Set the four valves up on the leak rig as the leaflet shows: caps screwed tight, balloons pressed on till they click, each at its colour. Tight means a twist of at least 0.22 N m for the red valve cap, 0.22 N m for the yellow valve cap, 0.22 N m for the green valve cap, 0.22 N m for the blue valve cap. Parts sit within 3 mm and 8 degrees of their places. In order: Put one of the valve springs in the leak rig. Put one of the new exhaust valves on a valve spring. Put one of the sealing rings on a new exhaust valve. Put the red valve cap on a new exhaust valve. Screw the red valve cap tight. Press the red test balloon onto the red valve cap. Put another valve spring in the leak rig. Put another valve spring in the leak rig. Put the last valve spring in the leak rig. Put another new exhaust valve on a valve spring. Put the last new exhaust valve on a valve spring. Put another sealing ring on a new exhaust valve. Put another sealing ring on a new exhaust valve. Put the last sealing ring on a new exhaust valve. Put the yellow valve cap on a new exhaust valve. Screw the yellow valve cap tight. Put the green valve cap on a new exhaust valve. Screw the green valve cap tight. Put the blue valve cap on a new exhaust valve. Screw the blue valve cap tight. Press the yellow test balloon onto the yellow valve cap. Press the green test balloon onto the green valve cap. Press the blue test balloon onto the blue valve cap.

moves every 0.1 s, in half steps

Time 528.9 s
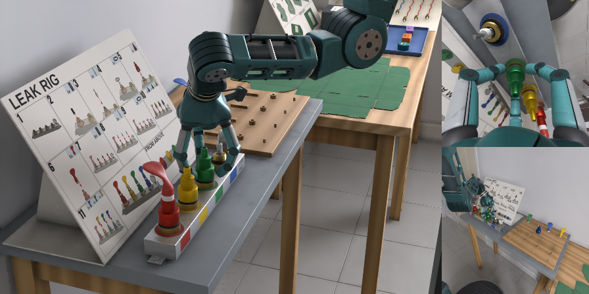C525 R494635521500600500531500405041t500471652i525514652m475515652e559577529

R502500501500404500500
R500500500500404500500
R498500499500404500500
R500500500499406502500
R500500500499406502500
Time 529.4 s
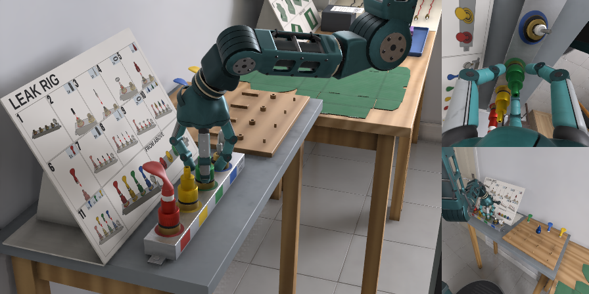C525 R494635521501600500592499460041t500471652i525514652m475515652e571580534

R499500502499404502500
R497498501499424502500
R499498502499462502500
hold
hold
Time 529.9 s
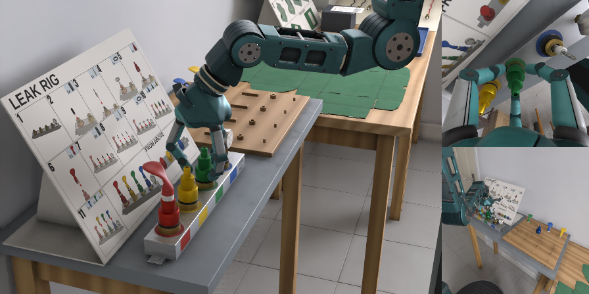C525 R493635521500600500600500501041t500471652i525514652m475515652e575581537

R500502500500500500500
hold
hold
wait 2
R502502501
hold
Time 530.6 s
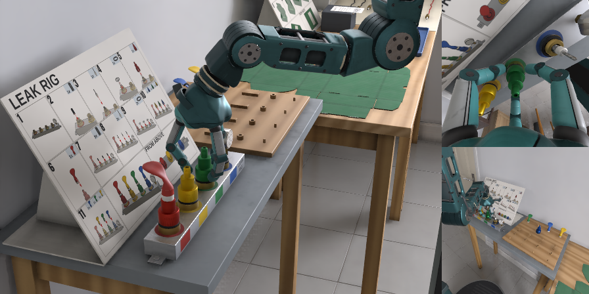C525 R494635521500600500600500501041t500471652i525514652m475515652e575581537

hold
hold
Rt500504500i497498500m504498500
hold
Ri497498500m504498500
Rt500504500i496498500m504498500
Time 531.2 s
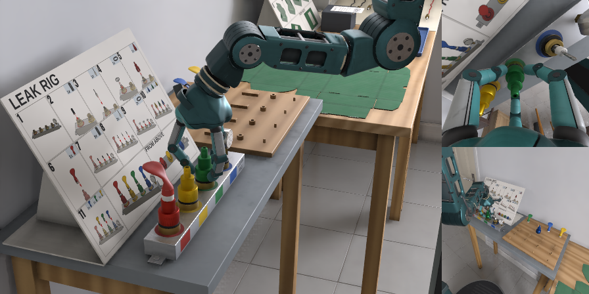C525 R494635521500600500600500501034t500475652i522513652m478513653e576581537

Rm502499500
Rt500499501i497498501m500500499
Rt500501500i499500500m502499499
Rt500512495i485492493m517490492
Rt500524488i473484482m530483482
Ri473484482m529483482
Rt500523488
Rt500522489
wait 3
R498496499
hold
hold
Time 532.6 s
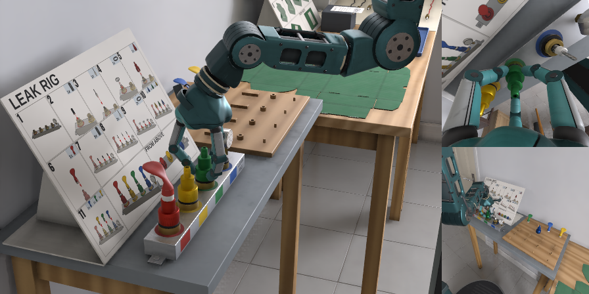C525 R494636521500600500600500501028t500478652i519511651m480511652e575581537

R500496500500516500500
R500496500500534500500
R498498499500544500500
R498496499500544500500
R500496500500544500500t500523488i473484482m529482481
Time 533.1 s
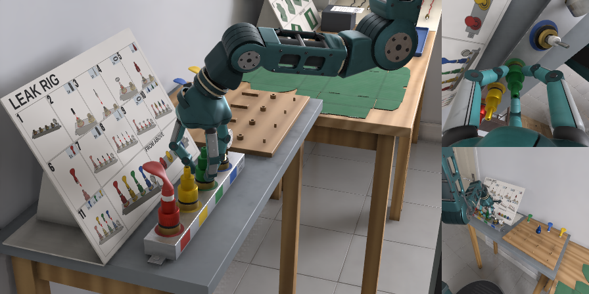C525 R494635521500600500597500475028t500478652i518511651m480511652e574581536

R499496502500544500500t500526485i469482478m532480477
R499498502500544500500t500525486i470483479m531481478
R499496502502544501500t500523488i473484482m529482481
R499496502502544501500t500526486i470482478m532480477
R499498502500544500500t500529483i467480474m535478473
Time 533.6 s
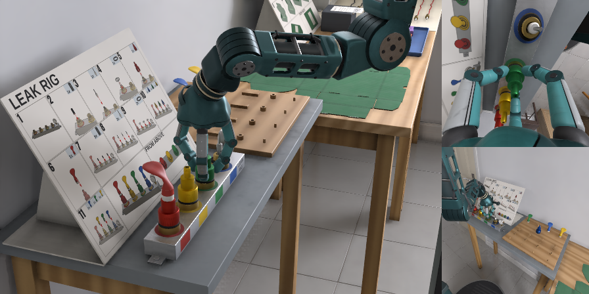C525 R494635521500600500580500440027t500478651i518511651m480511652e570580534

R499498502500544500500t500530482i465480472m537478471
R499498502501544498500m537478471
R499496502501544498500m537478471
R499498502500544500500
R499498502500546500500
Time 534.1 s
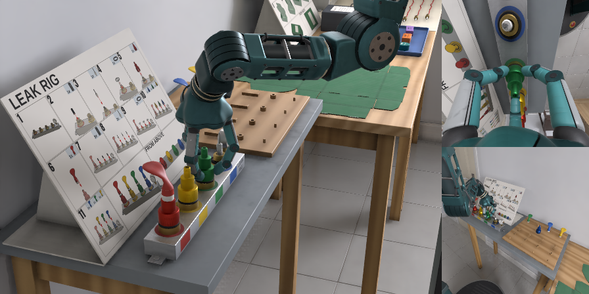C525 R494635521500600500553500415027t500478651i518510651m480511652e564579531

R499498502500544500500
R499498502498530499500
hold
Ri466480473m536477471
Rm536477471
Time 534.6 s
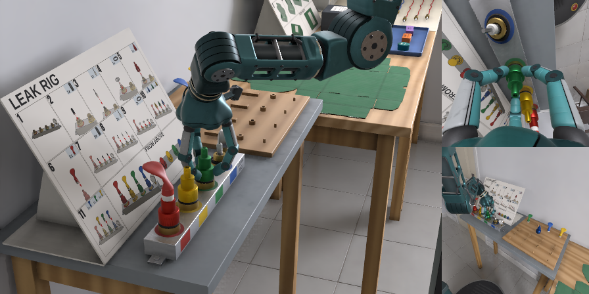C525 R494635521500600500535500407026t500479651i518510651m480511652e561578530

Rt500523488i473484482m529482481
Rt500508497i490494495m511493495
Rt500499500i500500501m499500500
Rt500499500i501500500
Rt500498500i501500500m499501500
Rt500498500i501501499m499500499
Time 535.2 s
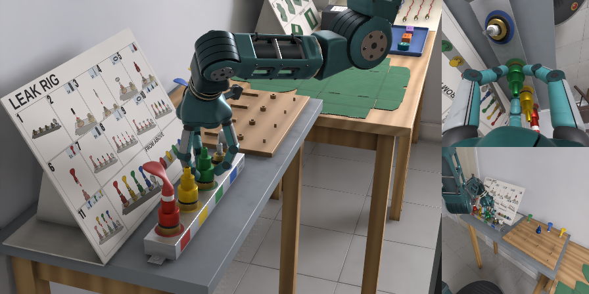C525 R494635521500600499534500406032t500477651i520512652m478513653e561578530

Rt500496500i502501499m498501499
Rt500497500
Rt500499500
Rt500499500i502501500m499501500
Rt500498500i503502501
Rt500498501m499501501
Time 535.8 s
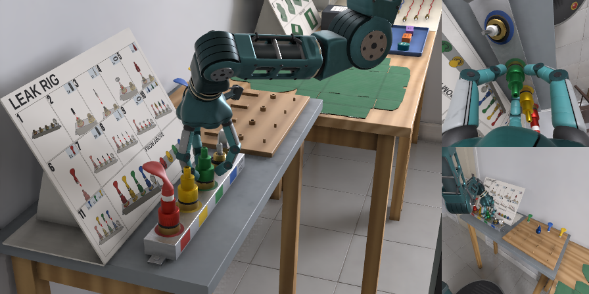C525 R494635521500600499534500406038t500473651i523513651m476514652e561578530

Rt500498501
Ri501501501
R500498500
R499488502
R499476502
R500460500
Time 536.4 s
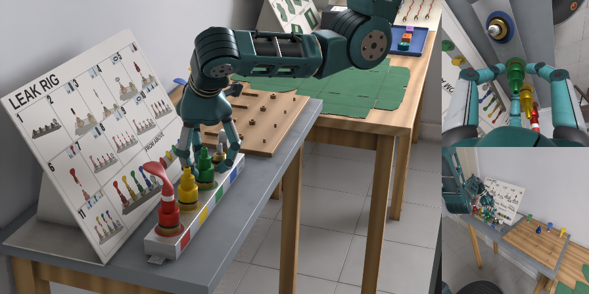C525 R494634521500600499534500406042t500471652i525515653m474515653e561578530

R500450500
R500446500
R500448500
R500458500501500498500
R500470500
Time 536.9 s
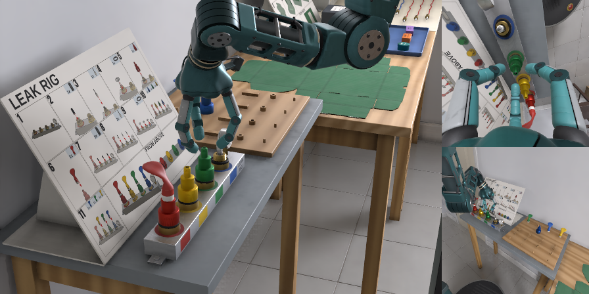C525 R494620521500600500534500406042t500471652i525515653m474515653e559577529

R500484500
hold
hold
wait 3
R500502500
hold
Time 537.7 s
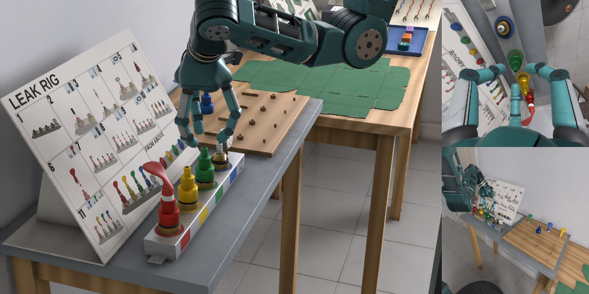C525 R494618521500600500534500406042t500471652i525515653m474515653e559577529

hold
hold
R504498517t500501500i499499500m502499500
R510498534500498500500t500507498i491495497m510494497
R517498554t500502500i498499500m502499500
R520498568500496500500t500505498i493496497m507496497
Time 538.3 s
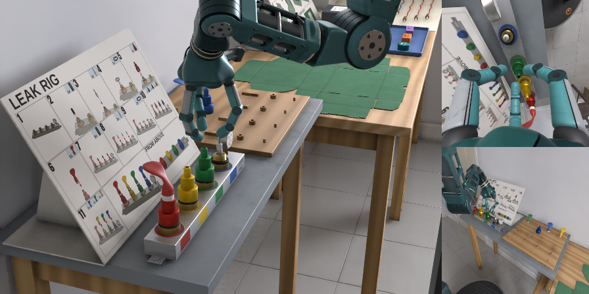C525 R495618525500600500535500406033t500474652i522512651m479512652e562578531

R516498588t500499501i502501501m497502501
R511500601
R506500608502498501500
R504502607502496501500
R502500607
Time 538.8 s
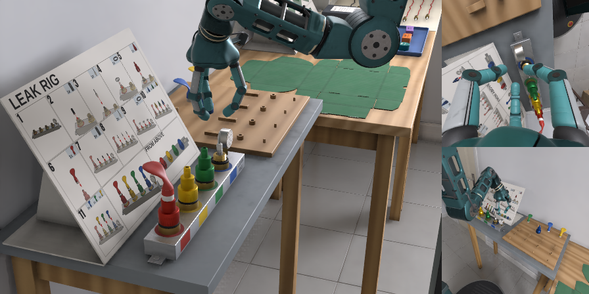C525 R498618550500600499537499407035t500474652i522513652m478513652e567580538

R504502607502498501500
R501502608502498501500
R497504609
R492506609
R491508608
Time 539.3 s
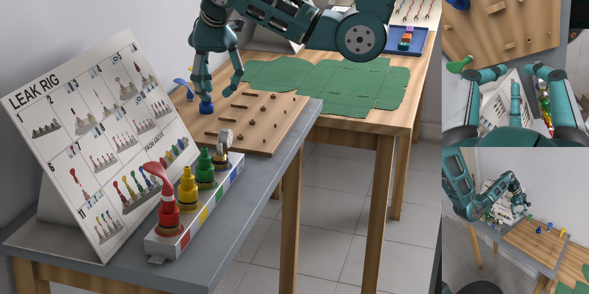C525 R497619580500600499539499408035t500474652i522513652m477513652e564579544

R489508608
R487508607
R487510601
R491510591
R494514578
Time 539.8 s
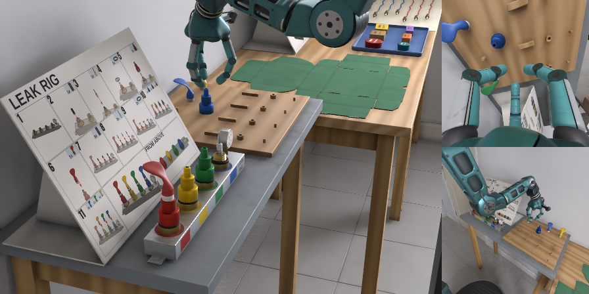C525 R494622606500600499539499408035t500474652i522513652m477513652e556575555

R494516567
R495520554
R497520544
R498520525
R501516509
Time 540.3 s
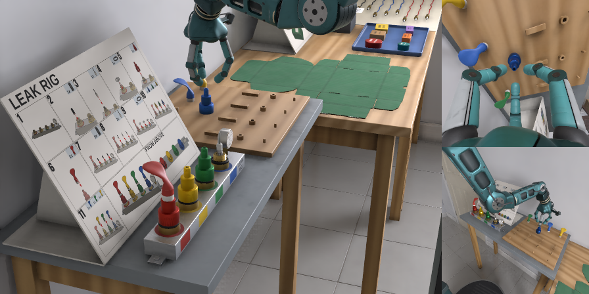C525 R493627619500600500539500408035t500474652i522513652m477513652e552572562

R500508500
hold
hold
R500500500
R500502500
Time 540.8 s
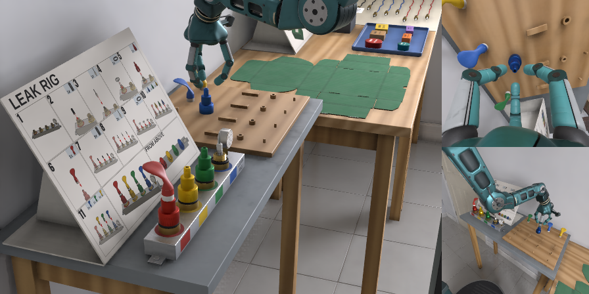C525 R493628620500600500539500408035t500474652i522513652m477513652e552572562

R500508500
R500516500
R499524502
R498528504
R501532503
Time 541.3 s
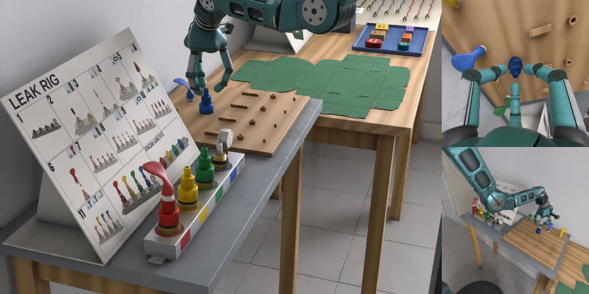C525 R493633620500600500539500408035t500474652i522513652m477513652e552572562

R502534501
R502528501
R499518502
R499508502
hold
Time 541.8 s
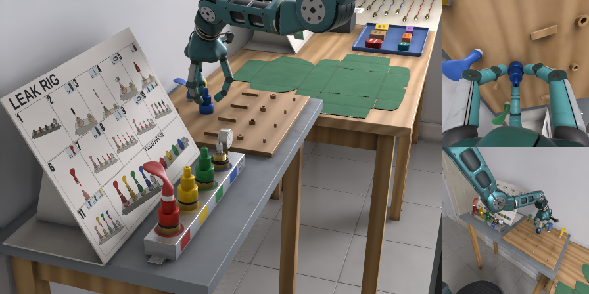C525 R493638620500600500539500408035t500474652i522513652m477513652e551571563

hold
R501500498
hold
hold
R501500498
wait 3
Rt500505500i497498500m504498500
hold
Rt500505500i496498500m504498500
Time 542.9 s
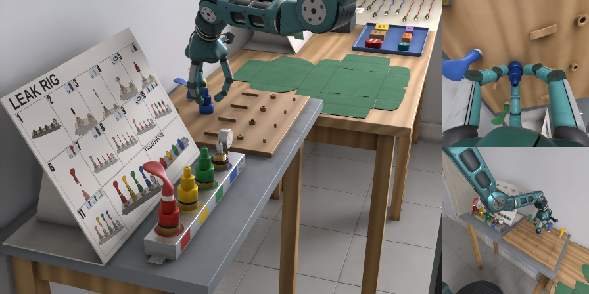C525 R494638620500600500539500408032t500476652i521512652m479512652e551572563

Rt500505500i496498500m504498500
Rt500505500i496498500m504498500
Rt500505500i496498500m504498500
Rt500499500i496498500m501500500
Rt500499500i496498501
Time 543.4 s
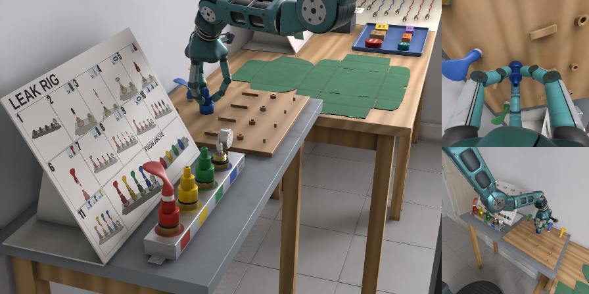C525 R494638620500600500539500408021t500483653i516509652m483510653e551572563

Rt500502499i499500500m502499499
Rt500509497i493496496m510494496
Rt500513495i487492492m516491492
Rt500512495i486492492m516491492
Rm516491491
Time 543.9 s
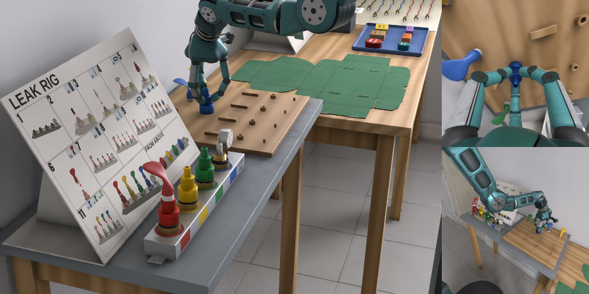C525 R494638620500600500539500408017t500484652i514508652m483510653e551572563

hold
hold
R500490500i487493493
R500478500
R500466500
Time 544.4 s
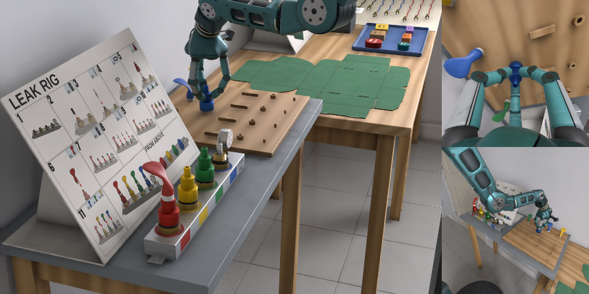C525 R494635620500600500539500408017t500484652i514508652m484510652e552572562

R502458496500498500500
R506452479500494500500
R514452460498492499500
R518454445498490499500t500511494i486493492m517491490
R518452440500488500500t500513493i484492491m519490489
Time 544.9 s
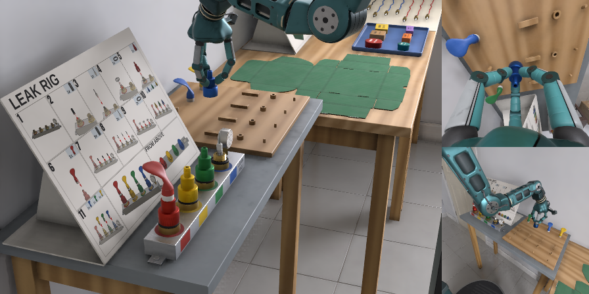C525 R496624612500600500544500410017t500485652i514508652m484509652e556575558

R518452438500488500500t500515493i483491490m521489488
R519454437498486499500t500515492i482491489m522489487
R519468428499480497500i482491489m522489487
R516482418499472497500i482491489m522489487
R513492410498466499500i482491489m522489487
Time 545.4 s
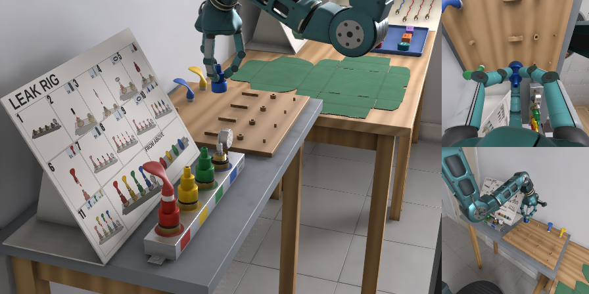C525 R501615593500600500560500420016t500485652i513508651m484509652e565579548

R511492409498464499500i482491489m522489487
R511492409500464500500i482491489m522489487
R513492410500466500500i482492489m522489487
R513494410498466499500i482492490m522489487
R513496410498466499500i482492490m522489487
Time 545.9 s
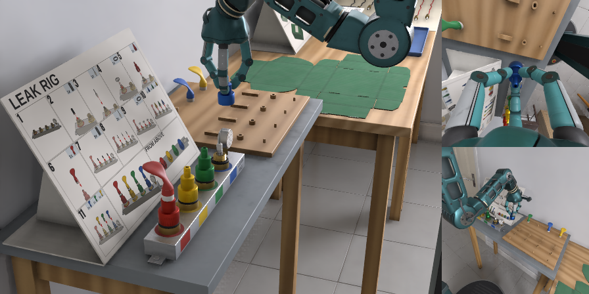C525 R504613570500600501581500442016t500485652i513508651m484509652e576581540

R510494411498466499500i482492490m522489487
R510494411497466501500i482492490m523489487
R507494412497468501500i482492490m523490487
R501496418498470499500i482492490m523490487
R485498431498478499500i482492490m523490487
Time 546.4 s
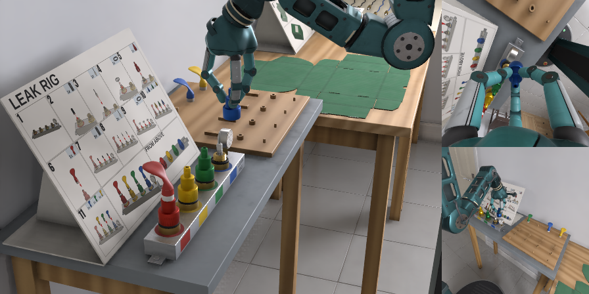C525 R506612550500600501594500465016t500485652i513508651m484509652e583581538

R472502446498486499500i482493490m523490487
R470506458498490499500t500512494i485494493m520491489
R475510466498488499500t500510495i488496494m517493491
R486510481499488502500i488496494m518493491
R496508494499490502500i487496494m518493491
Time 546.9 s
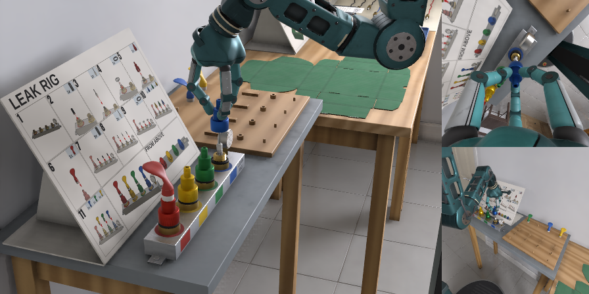C525 R500614539500600500597500477017t500485652i514508652m484509652e579581538

Ri487496494m518493491
R502502501i487496494m518493491
Ri487496494m518493491
Ri487496494m518493491
R500500500500498500500i487496494m518493491
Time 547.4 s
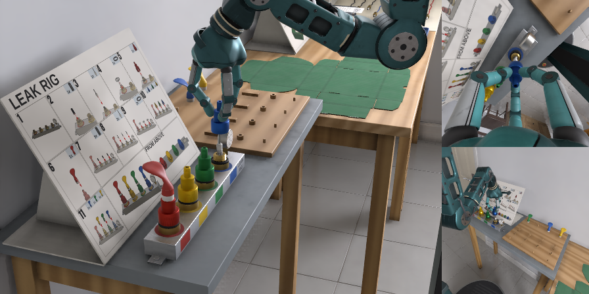C525 R501615539500600500598500478017t500485652i514508652m484509652e579581538

Ri487497494m518493491
R500502500i487497494m519493490
R499506502498500499500i487497494m519493490
R498512504i487497494m519493490
R498518504498500499500i487497494m519494490
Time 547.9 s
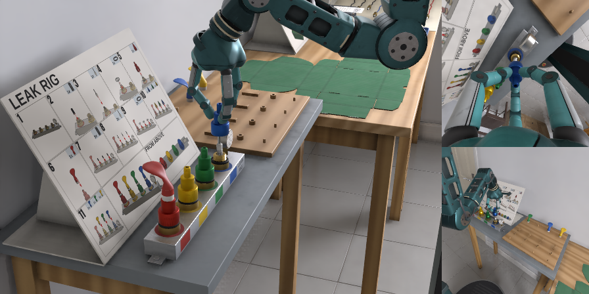C525 R500616540500600499598500479017t500485652i514508652m484509652e580581538

R499524502498500499500i487497494m519494490
R500528500i487497494m519494490
R500530500i487497494m519494490
R502532501i487497494m519494490
R502528501i487497494m519494490
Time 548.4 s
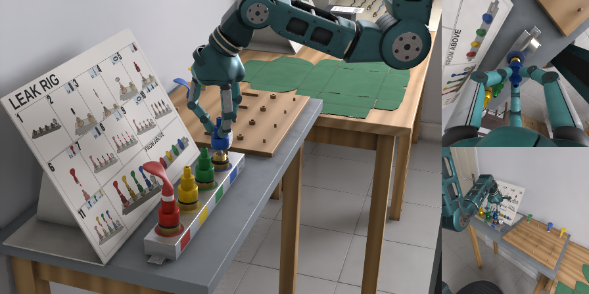C525 R501624540501600498598499479017t500485652i514508652m484509652e581581538

R500520500i487497494m519494490
R500512500i487497494m519494490
R500504500499500502500i487497494m519494490
Ri487497494m519494490
Ri487497494m519494490
